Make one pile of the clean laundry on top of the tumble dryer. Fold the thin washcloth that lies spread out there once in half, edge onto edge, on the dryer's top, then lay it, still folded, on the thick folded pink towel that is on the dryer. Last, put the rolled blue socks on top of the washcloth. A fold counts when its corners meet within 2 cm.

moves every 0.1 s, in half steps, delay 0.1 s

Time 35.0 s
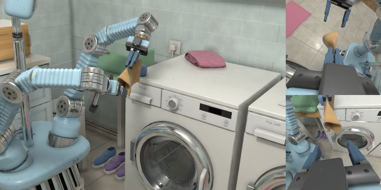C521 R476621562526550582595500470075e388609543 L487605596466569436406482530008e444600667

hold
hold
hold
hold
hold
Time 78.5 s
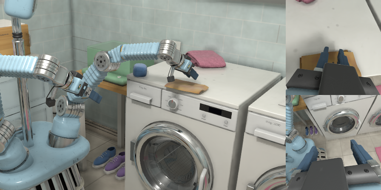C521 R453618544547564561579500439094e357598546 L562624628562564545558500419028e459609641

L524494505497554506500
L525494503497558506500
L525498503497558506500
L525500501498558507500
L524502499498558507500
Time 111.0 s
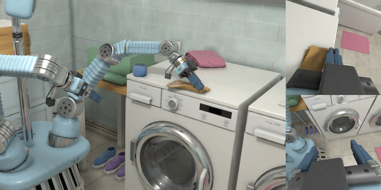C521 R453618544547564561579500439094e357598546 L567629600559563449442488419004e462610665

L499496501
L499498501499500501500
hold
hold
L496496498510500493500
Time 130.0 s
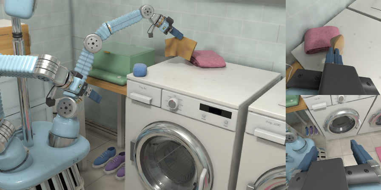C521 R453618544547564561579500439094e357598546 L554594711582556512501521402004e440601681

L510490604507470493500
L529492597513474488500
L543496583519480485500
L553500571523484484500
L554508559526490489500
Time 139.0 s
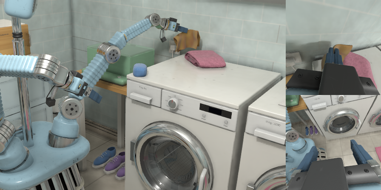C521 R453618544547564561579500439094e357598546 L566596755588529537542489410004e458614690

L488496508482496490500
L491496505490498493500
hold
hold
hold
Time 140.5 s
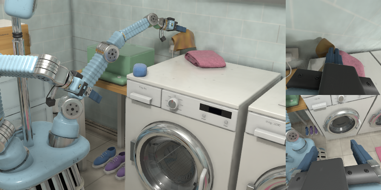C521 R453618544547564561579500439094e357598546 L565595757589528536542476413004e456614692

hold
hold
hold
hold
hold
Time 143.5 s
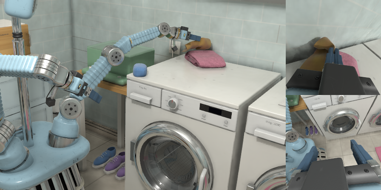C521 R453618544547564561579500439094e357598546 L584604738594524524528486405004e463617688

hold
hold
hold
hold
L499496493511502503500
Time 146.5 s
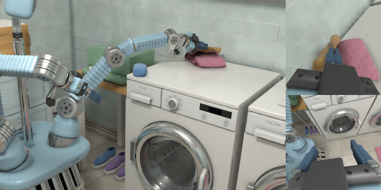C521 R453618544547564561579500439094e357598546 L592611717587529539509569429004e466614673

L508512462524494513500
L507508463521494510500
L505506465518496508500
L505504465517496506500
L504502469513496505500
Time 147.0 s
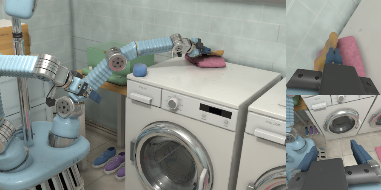C521 R453618544547564561579500439094e357598546 L594615707582529549504583444004e469615663

L502500482508496503500
hold
L499496499
hold
hold
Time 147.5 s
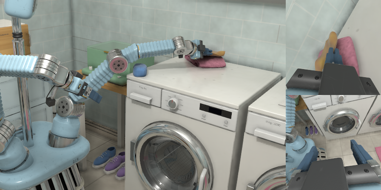C521 R453618544547564561579500439094e357598546 L595615704580528552503586449004e471617659

hold
L487496498497496500500
L479498498494490500500
L475496499493486501500
L474498502493486501500
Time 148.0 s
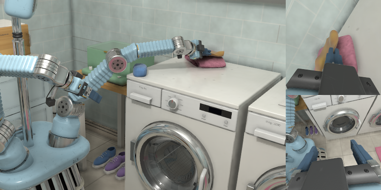C521 R453618544547564561579500439094e357598546 L592616704577530556506584446004e469615658

L474498505492488500500
L477498505492488500500
L486498505
hold
hold
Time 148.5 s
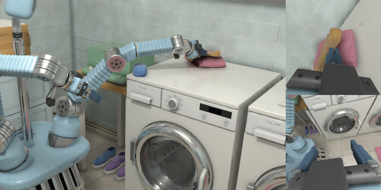C521 R453618544547564561579500439094e357598546 L588616705573534560510581442004e468614656

hold
hold
hold
hold
L496500498
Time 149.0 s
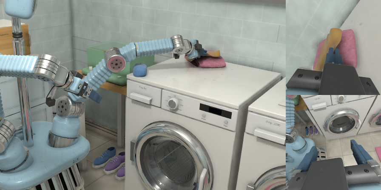C521 R453618544547564561579500439094e357598546 L588616705573534560510581442004e468614656

L496506498500498500500
L497508500
L499506501
L497504500
hold
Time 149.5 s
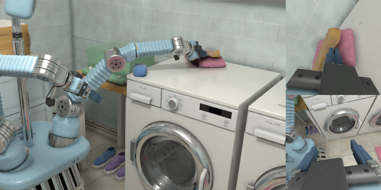C521 R453618544547564561579500439094e357598546 L588618705572533561511581443004e468614656

L494504500
L490504498
L485506495
L480504494
L478504494
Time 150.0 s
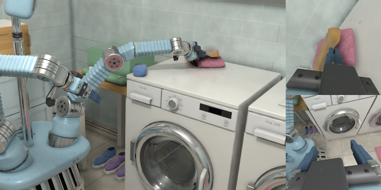C521 R453618544547564561579500439094e357598546 L586618704573532560511581443004e466612655

L476504492
L476504492
L476504492
L479504492
L479504492
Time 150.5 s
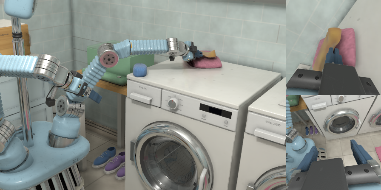C521 R453618544547564561579500439094e357598546 L580618702573532560511582443004e459607653

L485504495
L490504498
hold
hold
L500478489489496503500
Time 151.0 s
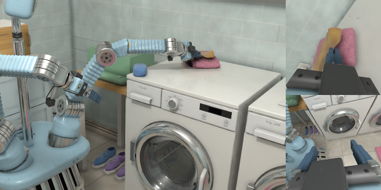C521 R453618544547564561579500439094e357598546 L579618702573532560511581443004e457606653

L503460477477494505500
L504450466473500501500
L505450459475508494500
L505448456473512489500
L507450455473512489500
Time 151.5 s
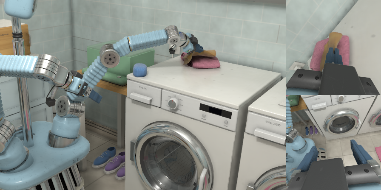C521 R453618544547564561579500439094e357598546 L580608694574544552510569428004e462609656

L508454451472512485500
L510460446471514484500
L508464445469514482500
L511470445469514482500
L513478441467512482500
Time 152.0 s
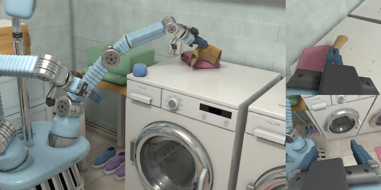C521 R453618544547564561579500439094e357598546 L583598680584544530508545411004e464611658

L517488442468510484500
L521504455472508488500
L522518474478502494500
L519522493486498497500
L513518507494496500500
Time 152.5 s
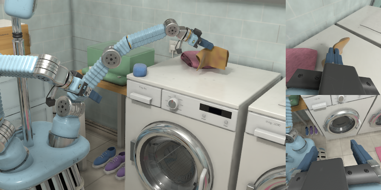C521 R453618544547564561579500439094e357598546 L589599668590541515507521402004e464611658

L504510510
hold
hold
hold
L497496500499500499500
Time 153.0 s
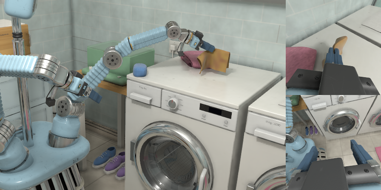C521 R453618544547564561579500439094e357598546 L590602670590542516508520402004e465612658

hold
L497494500
hold
L497496500
hold
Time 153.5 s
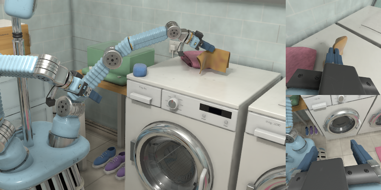C521 R453618544547564561579500439094e357598546 L590602670590541516508520402004e465612658

hold
hold
hold
hold
hold
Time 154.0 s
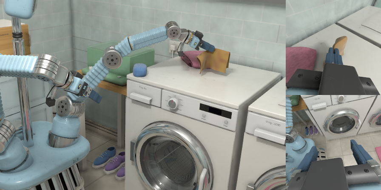C521 R453618544547564561579500439094e357598546 L590602670590541516508520402004e465612658

hold
hold
hold
hold
hold
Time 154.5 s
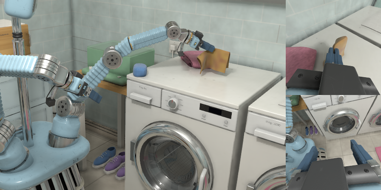C521 R453618544547564561579500439094e357598546 L590602670590541516508520402004e465612658

hold
hold
hold
hold
L494498520499498501500
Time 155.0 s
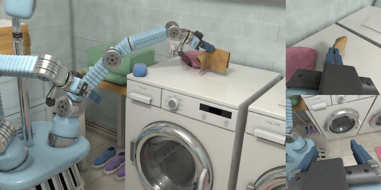C521 R453618544547564561579500439094e357598546 L590602670590541516508520402004e465612658

L489500541499496501500
L486500552499494501500
L487502551497494503500
L489502552494494503500
L487500551490492501500
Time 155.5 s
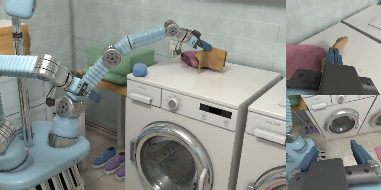C521 R453618544547564561579500439094e357598546 L588603683588544519512518402004e464611663

L487500548484492498500
L489500546483492497500
L487500548480494497500
L488498545480494497500
L488498542482494495500
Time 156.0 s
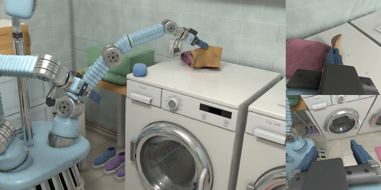C521 R453618544547564561579500439094e357598546 L586604695588545517519501402004e463612669

L489498538485494495500
L491496522
L496494507497498500500
hold
hold
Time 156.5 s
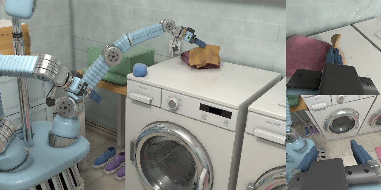C521 R453618544547564561579500439094e357598546 L585604701588545517522494403004e463612672

hold
hold
hold
hold
hold
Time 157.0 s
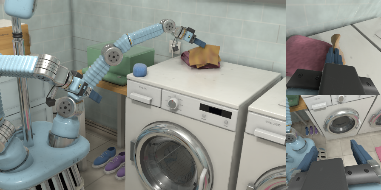C521 R453618544547564561579500439094e357598546 L585604701588545517522494403004e463612672

hold
hold
L496500507489498497500
L494504517479496495500
L492506527470496495500
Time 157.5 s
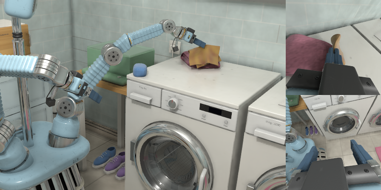C521 R453618544547564561579500439094e357598546 L584605702588545515523489403004e463612672

L492506530465496495500
L492506532462496495500
L492508532463496493500
L492508532463496493500
L491506531462496492500
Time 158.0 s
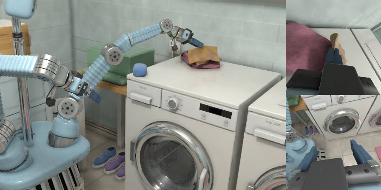C521 R453618544547564561579500439094e357598546 L583608710590544504525458413004e463613679

L494510531461496493500
L492510532462496495500
L495510532463498493500
L493510534463498491500
L493510534466498491500
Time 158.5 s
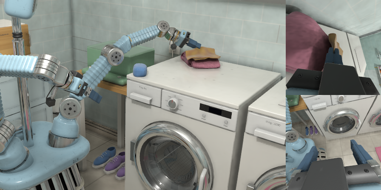C521 R453618544547564561579500439094e357598546 L582612719592538493524429434004e463616686

L493508534470498492500
L495508532475498494500
L494508531480498494500
L494506528485498495500
L494504525487498495500
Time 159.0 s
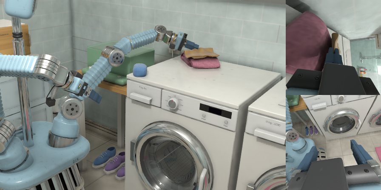C521 R453618544547564561579500439094e357598546 L581615728594530486521414453004e463619692

L495502515492498497500
hold
hold
hold
hold
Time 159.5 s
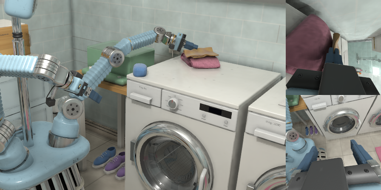C521 R453618544547564561579500439094e357598546 L581616731595528486520412458004e463621694

L497500500506500503500
L499506499515502507500
L499510499517502509500
L497508500
L496506498
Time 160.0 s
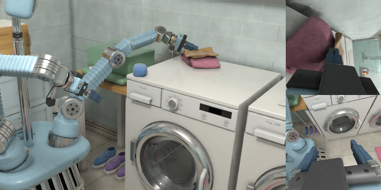C521 R453618544547564561579500439094e357598546 L581618731593533488523417450004e464621694

L497508500
L494508497
L492508494
L485506490
L479506484
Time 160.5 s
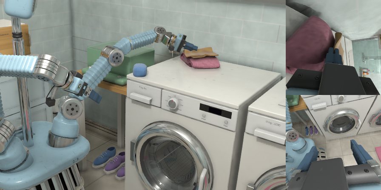C521 R453618544547564561579500439094e357598546 L580618730594532488522416450004e462619693

L472506479
L469506477
L468506475
L467506474
L467506474
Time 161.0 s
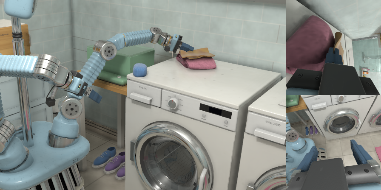C521 R453618544547564561579500439094e358598546 L573618725594532488523416450004e453611689

L468506475
L472506477
L475506480
L479506484
L483506488
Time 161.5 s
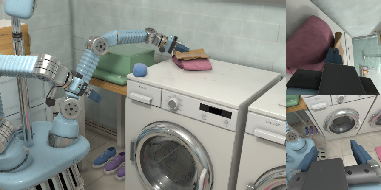C521 R453618544547564561579500439094e358598546 L566618719594533488523416450004e442604686

L489506491
hold
hold
hold
L499492499494502500500
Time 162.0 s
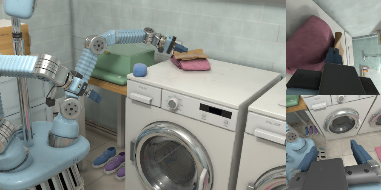C521 R453618544547564561579500439094e358598546 L565618719594533488523416450004e441603685

L499486499490504501510
L499484499492502500500
L497486500497500500520
L496488501
L496492504
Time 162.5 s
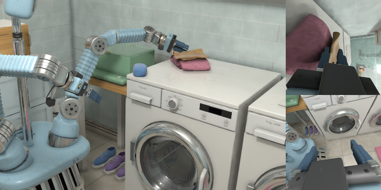C521 R453618544547564561579500439094e357598546 L565616718593532485523414454024e442604686

L493492510500500500503
L488492517500500500505
L482492525
L478492529
L477484528
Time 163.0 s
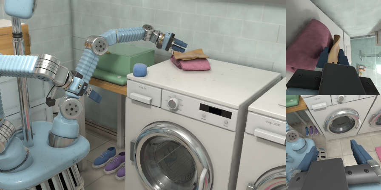C521 R453618544547564561579500439094e357598546 L562614724593533485523414454029e442604687

L474474525
L475464518
L478460512
L486474505
hold
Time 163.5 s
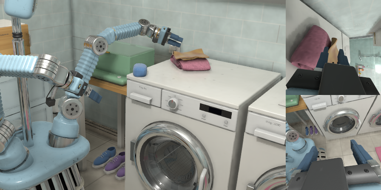C521 R453618544547564561579500439094e357598546 L557608728593533485523414454029e442604687

hold
hold
L499482496480490505507
L500466492462476512520
L500456486450466517500
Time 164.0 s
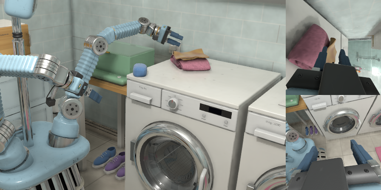C521 R453618544547564561579500439094e357598546 L557604727593535488530410469049e442604687

L502454482441458520509
L509462480436454517500
L515470481433452511505
L522482482432454504500
L529492484434454500500
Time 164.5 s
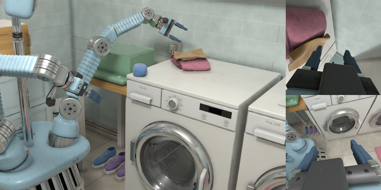C521 R453618544547564561579500439094e357598546 L561596722589545502541417537063e447606685

L539504485432456498500
L544514486431458494500
L547520486429458493500
L547522486431460491500
L547524488432462490500
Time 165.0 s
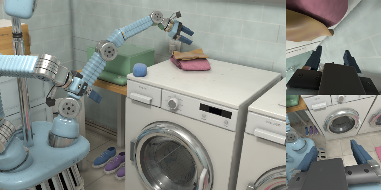C521 R453618544547564561579500439094e357598546 L572600719589546507516454587063e455609683

L543522490437464488500
L534516490449472490500
L523510492463480493500
L511502497480488497500
L501498499
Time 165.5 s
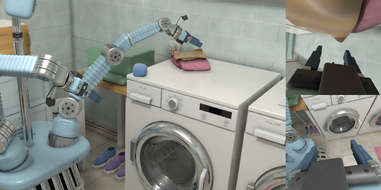C521 R453618544547564561579500439094e357598546 L582606716589544510489500599063e464615681

hold
hold
L503512503501500499496
L507526507503500497493
L507530507502498496500
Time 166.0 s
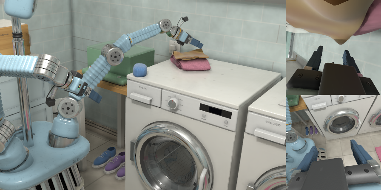C521 R453618544547564561579500439094e357598546 L583609717590543510489500599056e463614680

L503528506
L500524503
L497516503
L496506501
L497500503500500500495
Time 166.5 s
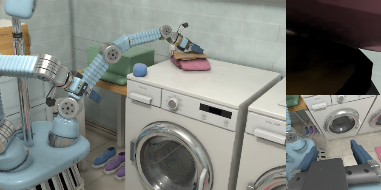C521 R453618544547564561579500439094e357598546 L584616718590542511488500599056e460612680

L497496506500498500500
L496496510500498500492
L496496510501498499500
L496496510501498499496
L496496510
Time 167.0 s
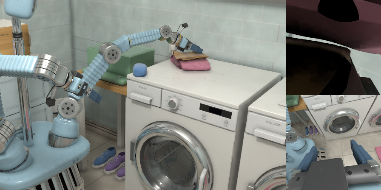C521 R453618544547564561579500439094e357598546 L583616720590541513486499599043e460612681

L496496510499498499496
L494496508
L494496508501498499497
L496496507501498499500
L498496504
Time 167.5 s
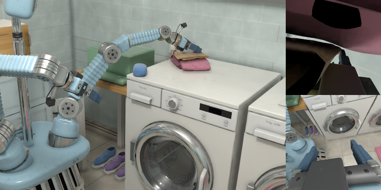C521 R453618544547564561579500439094e357598546 L583616723590540514485500599036e459612681

L497496503
hold
hold
hold
L496496504500496500500
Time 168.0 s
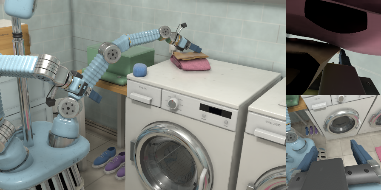C521 R453618544547564561579500439094e357598546 L583616723590540514484500599036e459612681

L497496508499494501500
L497496511500494503500
L497496514500494503500
L497496514499494501500
L498496516499494501500
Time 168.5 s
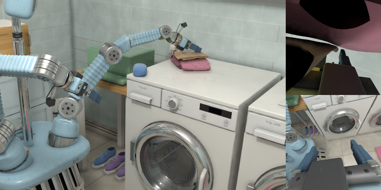C521 R453618544547564561579500439094e357598546 L583616726589542519479500598036e461613681

L498496516500494503500
L497496514
L497496511500496500500
L497496508500496500500
hold
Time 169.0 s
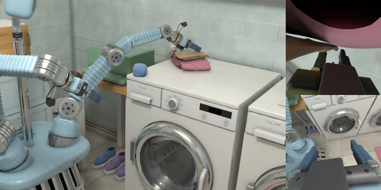C521 R453618544547564561579500439094e357598546 L583616729587544522475500597036e464615681

hold
hold
L496482504501498499500
L494470508
L491476517500496497503
